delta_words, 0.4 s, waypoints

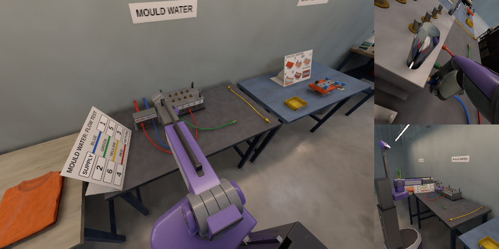R -106 746 737, -14 99 -1, 93 14 34, 11, tips 15 33 122, 24 60 122, 6 58 123, -8 29 65, -18 30 61. Base. Camera 808, 0 75 67, 100 0 0

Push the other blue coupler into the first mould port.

R left 9 up 1 away 13 tipaway 0 close 11t501517494i499493498m500492496r499500498l501500503 B500500500
